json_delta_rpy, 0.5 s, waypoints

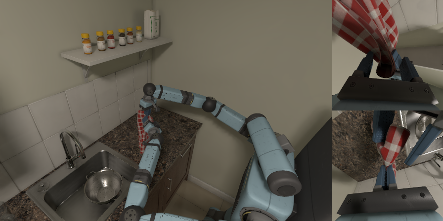R 772 -90 1288, 10 0 -99, 20 98 2, 3. L 726 -54 1262, 77 -64 0, 48 57 67, 66. Camera 200 655 1921, 42 -72 -54, -84 -53 6

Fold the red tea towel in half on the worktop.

{"right": {"position": {"x": -0.1, "y": 0.2, "z": 0.3}, "grip": 0.05}, "left": {"position": {"x": -0.1, "y": 0.1, "z": 0.1}, "grip": 0.32}}
